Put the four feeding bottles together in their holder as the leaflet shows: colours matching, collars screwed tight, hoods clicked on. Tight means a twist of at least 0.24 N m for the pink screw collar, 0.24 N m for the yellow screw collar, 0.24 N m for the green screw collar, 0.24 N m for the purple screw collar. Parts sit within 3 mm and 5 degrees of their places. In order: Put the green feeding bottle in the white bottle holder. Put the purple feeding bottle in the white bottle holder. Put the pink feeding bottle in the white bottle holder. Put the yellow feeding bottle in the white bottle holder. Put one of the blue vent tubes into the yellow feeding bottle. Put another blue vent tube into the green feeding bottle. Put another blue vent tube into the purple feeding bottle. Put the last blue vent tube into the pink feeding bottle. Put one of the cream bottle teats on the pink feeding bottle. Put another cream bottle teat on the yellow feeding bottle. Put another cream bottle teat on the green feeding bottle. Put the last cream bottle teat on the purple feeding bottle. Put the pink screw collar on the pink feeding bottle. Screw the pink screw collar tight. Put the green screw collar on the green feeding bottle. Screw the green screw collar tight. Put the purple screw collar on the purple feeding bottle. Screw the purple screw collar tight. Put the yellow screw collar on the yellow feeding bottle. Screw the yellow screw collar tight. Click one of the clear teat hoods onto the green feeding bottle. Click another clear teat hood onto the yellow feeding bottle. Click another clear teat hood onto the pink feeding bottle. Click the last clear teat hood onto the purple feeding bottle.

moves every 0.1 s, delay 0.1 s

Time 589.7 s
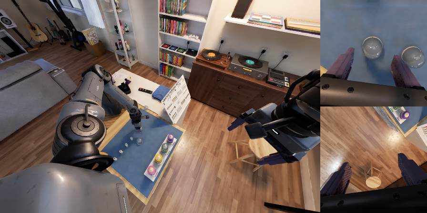C554 R569577274499600500458500591094e539497197 L458721351502600500512500401075e428582354

L500502501e504501501
hold
hold
hold
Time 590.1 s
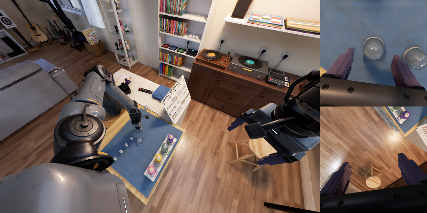C554 R569577274499600500458500591094e539497197 L458721352502600500512500401075e429582354

L501508500
L502517501
L501521500
L499521500
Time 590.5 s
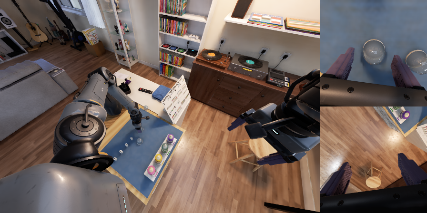C554 R569577274499600500458500591094e539497197 L459726352502600500512500401075e432585355

L499517500
L500513499
L501509500
L501506500
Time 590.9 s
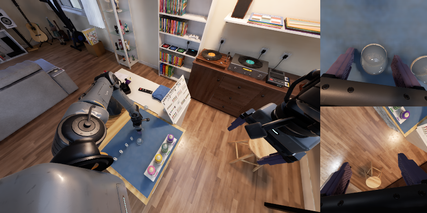C554 R569577274499600500458500591094e539497197 L458734352502600500512500401075e436591354

L501503500
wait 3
L500500500500500500466
hold
hold
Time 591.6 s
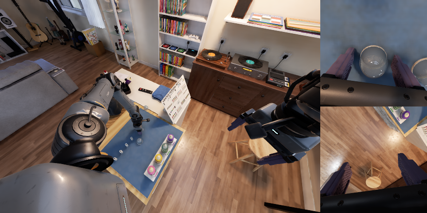C554 R569577274499600500458500591094e539497197 L459735351502600500512500401075e438593354

hold
hold
hold
hold
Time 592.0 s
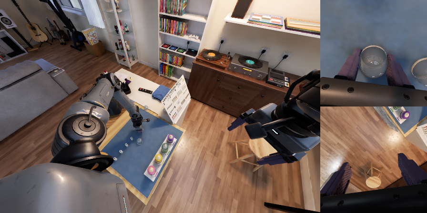C554 R569577274499600500458500591094e539497197 L459735351502600500512500401051e438593354

hold
L500495501
L500487501
L501481499
L503478494
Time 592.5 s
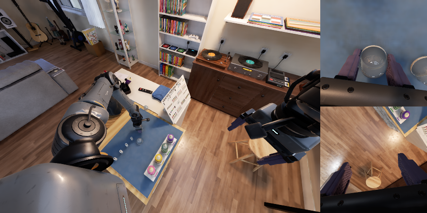C554 R569577274499600500458500591094e539497197 L459732352502600500512500401051e436590354

L508475486500500501500
L513473478500500502500
L519473472500500503500
L522473467499500503500
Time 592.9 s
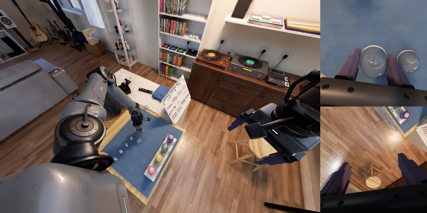C554 R569577274499600500458500591094e539497197 L462721346501600500512500401051e430584355

L525473464499500504500
L527475462500500504500
L528477460500500504500
L527478459499500505500e535509504
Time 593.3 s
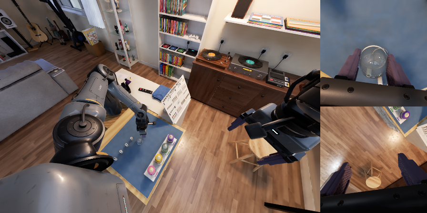C554 R569577274499600500458500591094e539497197 L475708328495600500512501401051e436584356

L527479459499500505500e542510503
L527480459499500504500e546511500
L526481458499500504500
L527482458500500504500
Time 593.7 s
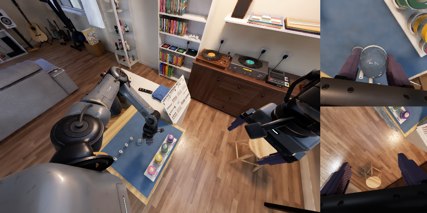C554 R569577274499600499458500591094e539498197 L485699312490599499512500401051e450587357

L527485459500500504500
L527489461500500504500e557510484
L524494466499500503500e553502483
L521499473499500502500e542500484
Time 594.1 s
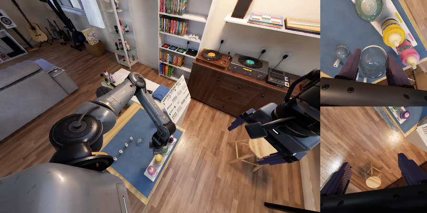C554 R562576274499600499459500591094e532496198 L491691296484599499511501401051e469591354

L513507483e526504487
L507517491
L502520497
L501517499
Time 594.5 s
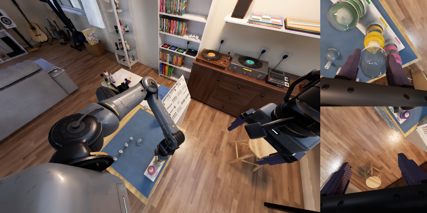C554 R569577274499600499458500591094e539497197 L504697286482598498512500401051e488596346

L500513500
L500509500
L500506500
hold
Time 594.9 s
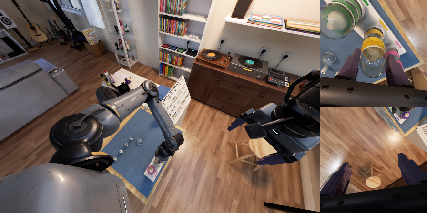C554 R569577274499600500458500591094e539497197 L504702286482598498512500401051e488598345

L500500500
hold
hold
L500501501
L500504501
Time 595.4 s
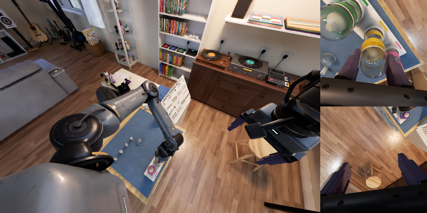C554 R569577274499600500458500591094e539497197 L504703286482598498512500401051e488598345

L500506502
L501506501
L501505501
L499504500
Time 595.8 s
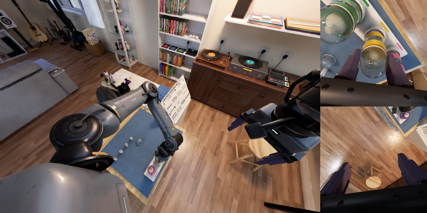C554 R569577274499600500458500591094e539497197 L504705286482598498512500401051e487599344

L497503500
L497502500501500497500
L497501500501500494500
L497502500500500493500
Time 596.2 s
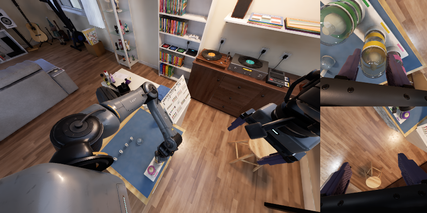C554 R569577274499600500458500591094e539497197 L504706286484599498512500401051e487600345

L498502500501500492500
L499503500501500491500
L500504500501500491500
L500505501
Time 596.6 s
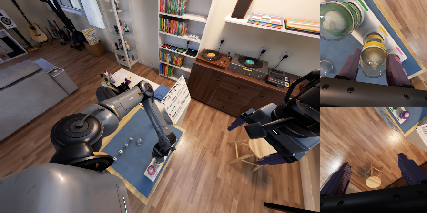C554 R569577274499600500458500591094e539497197 L503706286497600499512499401051e480600347

L500507500501500498500
L500500500500500500500
hold
hold
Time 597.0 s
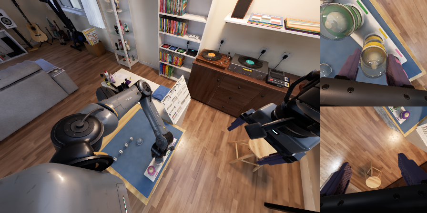C554 R569578274499600500458500591094e539498197 L503706286501600499512499401051e478599348

hold
hold
hold
L500499500501500499500
L500497500501500500500
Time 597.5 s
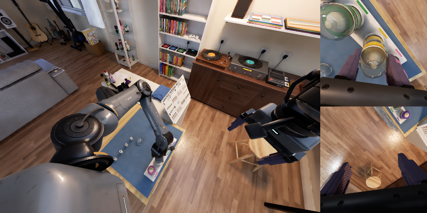C554 R569577274499600500458500591094e539497197 L503706286501600500512499401051e478599348

L501495500500500505500
L502494500499500509500
L502495500499500510500
L501496500499500509500
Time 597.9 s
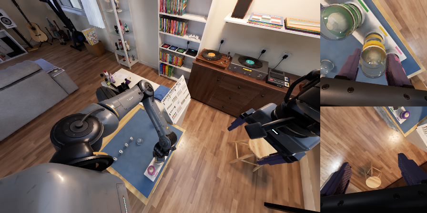C554 R569577274499600500458500591094e539497197 L504704286493600499512500401051e481599347

L501497500500500507500
L501497500500500506500
hold
hold
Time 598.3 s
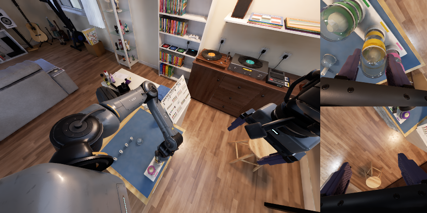C554 R569577274499600500458500591094e539497197 L505703286483598498512501401051e487598345

hold
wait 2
L500502500499500501500
L500504500
L500505500
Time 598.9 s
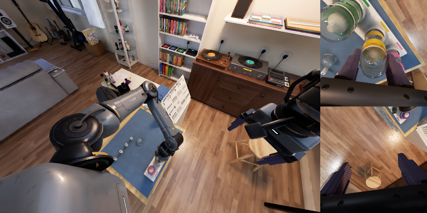C554 R569577274499600500458500591094e539497197 L504703286482598498512500401051e487599345

L500506499
L499505499
L497502500500500499500
L497501500501500497500
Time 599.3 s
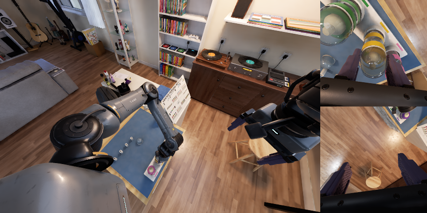C554 R569577274499600500458500591094e539497197 L504706286482598498512500401051e487600344

L497501500501500495500
L498502500500500493500
L499502501501500491500
L500502500501500491500
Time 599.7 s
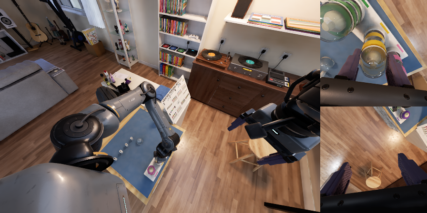C554 R569577274499600500458500591094e539497197 L503706286489599498512500401051e483600346

L501502499501500491500
L501503500501500494500
L501504500
L502504500
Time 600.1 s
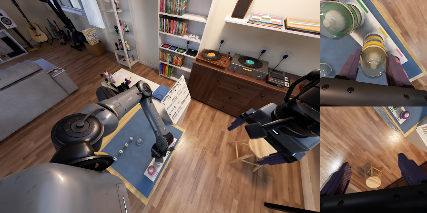C554 R569577274499600500458500591094e539497197 L503707286501600500512500401051e478601348

L501505500
L500505500
L500500500
hold
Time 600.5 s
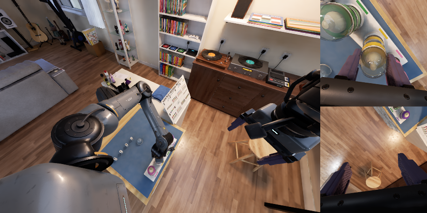C554 R569578274499600500458500591094e539498197 L503708286501600500512500401051e478601347

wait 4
L500500500500500500525
hold
hold
hold
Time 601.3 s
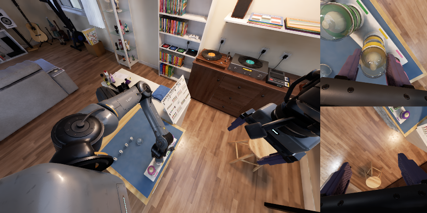C554 R569577274499600500458500591094e539497197 L503708286501600500512500401051e478601347

hold
hold
L500498500
L500490500
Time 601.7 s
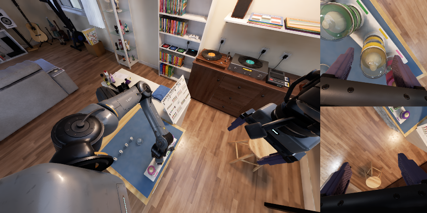C554 R569577274499600500458500591094e539497197 L503708286501600500512500401076e478601347

L500481500
L497473502
L492470505500500500500
L485474512
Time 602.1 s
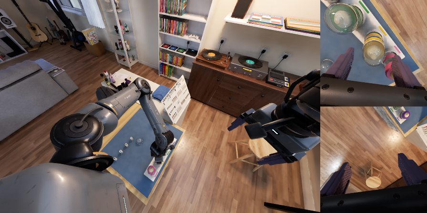C554 R569577274499600500458500591094e539497197 L502698287501600500512500401076e477597349

L478483518
L470494525500500500500
L466504530
L463512533
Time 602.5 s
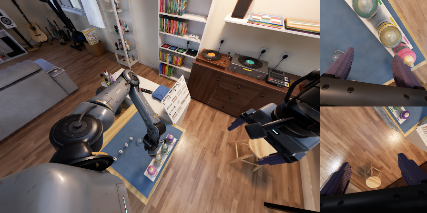C554 R569577274499600500458500591094e539497197 L492692296502600500512500401076e463590355

L464519533
L464525533
L464528532500500499500
L467530530
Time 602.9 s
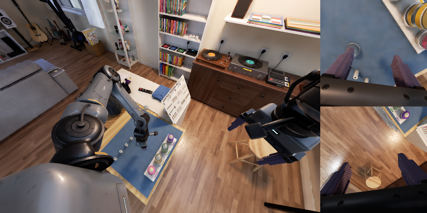C554 R569577274499600500458500591094e539497197 L475702310501600500513500401076e438584356

L470531527
L477528521
L482523515
L489519510
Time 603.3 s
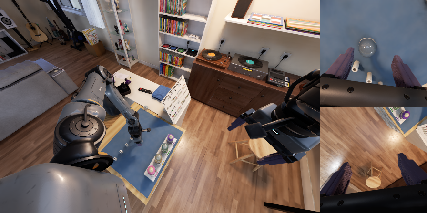C554 R569577274499600500458500591094e539497197 L463714321502600500512500401076e429583354

L493515506
L497511503
L498508501
hold
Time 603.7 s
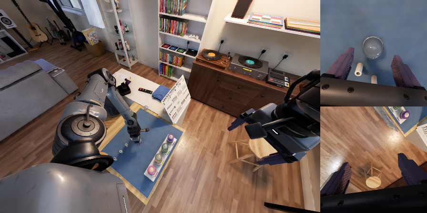C554 R569577274499600500458500591094e539497197 L460721323502600500512500401076e431586354

hold
L500501500
L501509501
L502517501
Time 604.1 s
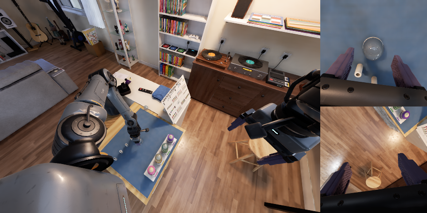C554 R569577274499600500458500591094e539497197 L460722323502600500512500401076e432587354

L501520500
L500520500
L500516500
L501512500
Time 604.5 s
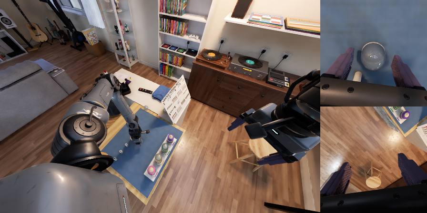C554 R569577274499600500458500591094e539497197 L461731323502600500512500401076e437593353

L500509500
L500507500
hold
hold
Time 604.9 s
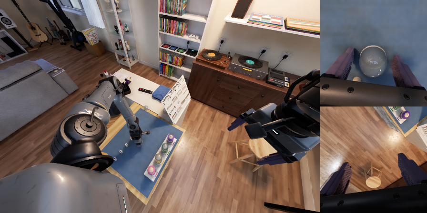C554 R569577274499600500458500591094e539497197 L461734324502600500512500401076e439597353

hold
L500500500500500500466
hold
hold
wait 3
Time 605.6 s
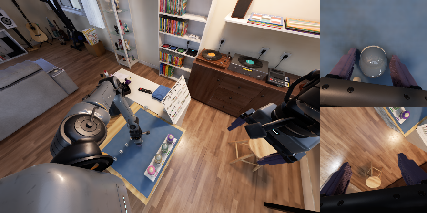C554 R569577274499600500458500591094e539497197 L461734324502600500513500401060e439597353

hold
hold
L500496501
L500488501
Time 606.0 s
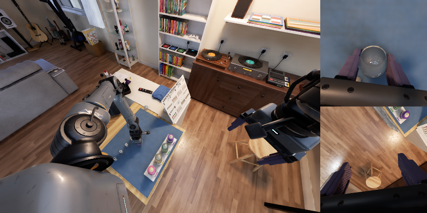C554 R569577274499600500458500591094e539497197 L461734323502600500512500401051e439597353

L501478499
L503471495
L507467487500500502500
L513465477500500503500
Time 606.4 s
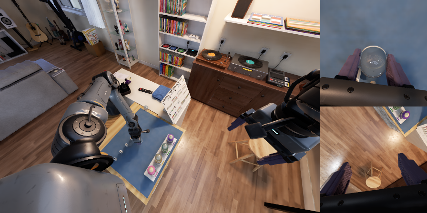C554 R568577274499600500458500591094e539497197 L461724322502600500513500401051e434590354

L517465469500500504500
L517467466499500505500e517500503
L520470464499500505500e528507503
L521472463500500505500e538513502
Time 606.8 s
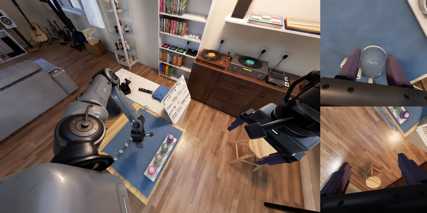C554 R569578274499600500458500591094e539497197 L470707307496600499512500401051e439588355

L522475461500500505500e548517500
L523477460500500505500e559519495
L523480458500500505500e567521488
L524483456500500505500e571520482
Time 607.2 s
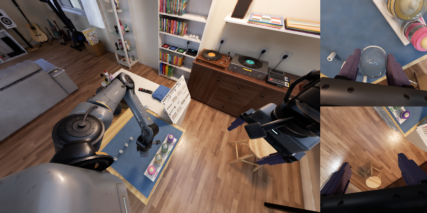C554 R569578274499600499458500591094e539497197 L479697291490599499512500401051e455594355

L523486457499500505500e571513475
L522490459499500504500e572501471
L518497466500500503500e561497471
L513503473e540503475
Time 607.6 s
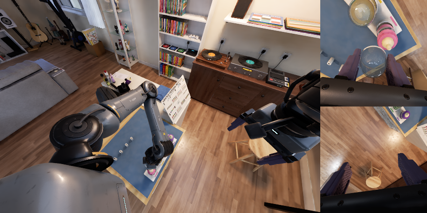C554 R569578274499600499458500591094e539497197 L489692273484599498512500401051e487599345

L508510482
L504517492
L502518498
L500516500
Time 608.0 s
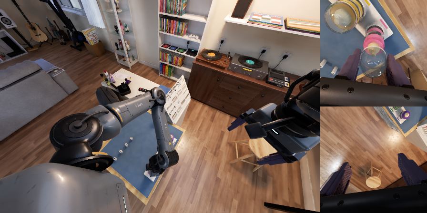C554 R569577274499600499458500591094e539497197 L492697267483598499512501401051e498602337

L500513500
L500509500
L500505500
hold
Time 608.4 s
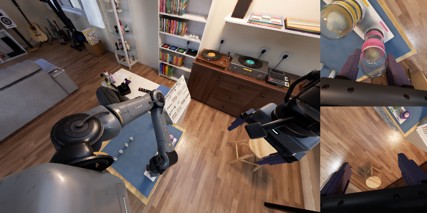C554 R569577274499600500458500591094e539497197 L493702267483599498512501401051e496605336

hold
hold
L500501500500500501500
L501503501
L501505501499500501500
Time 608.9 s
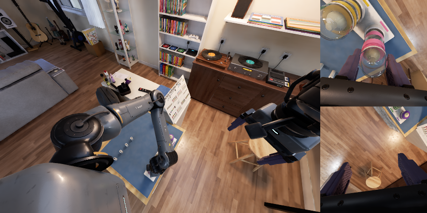C554 R569577274499600500458500591094e539497197 L492703267482598498512501401051e496605336

L500506501
L499506501
L498504500500500499500
L497502499500500498500
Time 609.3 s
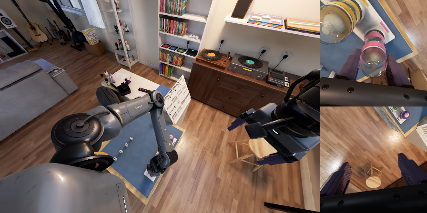C554 R569577274499600500458500591094e539497197 L492705267482598497512500401051e495606336

L497501499501500496500
L497502500501500494500
L498502500501500493500
L499502500501500492500
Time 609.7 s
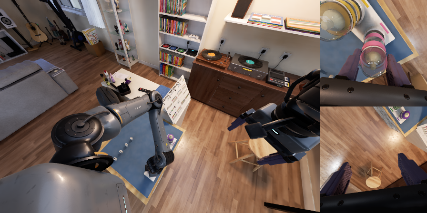C554 R569577274499600500458500591094e539497197 L491706267489599499512500401051e494607337

L500502500501500491500
L501502501501500491500
L501503500
L501504500
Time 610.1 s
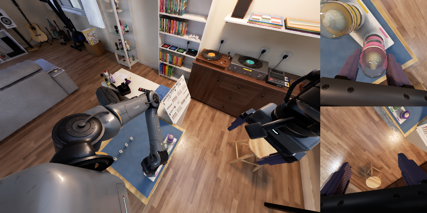C554 R569577274499600500458500591094e539497197 L491707267501600500512500401051e490608338

L501505500
L500506500500500500500
L500500500
hold
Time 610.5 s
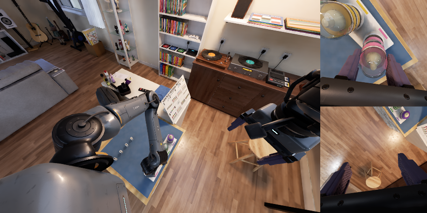C554 R569578274499600500458500591094e539498197 L491707267502600500512500401051e489609338

hold
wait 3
L500500500500500500525
hold
hold
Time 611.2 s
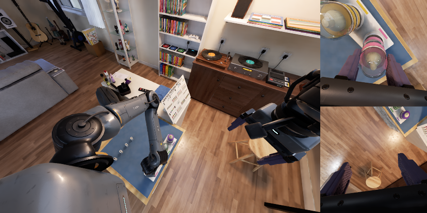C554 R569577274499600500458500591094e539497197 L491707267502600500512500401051e489608338

hold
hold
hold
L501496500
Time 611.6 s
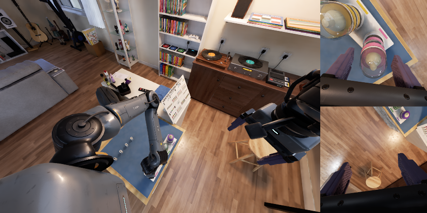C554 R569577274499600500458500591094e539497197 L491707267502600500512500401076e489608338

L501488501
L500480501
L500474500
L500474503
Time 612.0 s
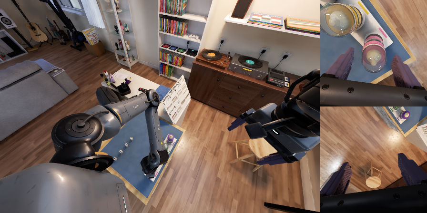C554 R569577274499600500458500591094e539497197 L491702267502600500512500401076e490606339

L498479511
L495485522500498499500
L494490533500496498500
L492494543501493497500
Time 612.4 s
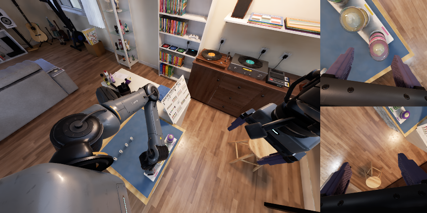C554 R569577274499600500458500591094e539497197 L490692274503600500514500401076e481597348

L492498549501491496500e427471529
L492501551501490495500e421470521
L494503551501490495500e424472511
L493504551501490495500
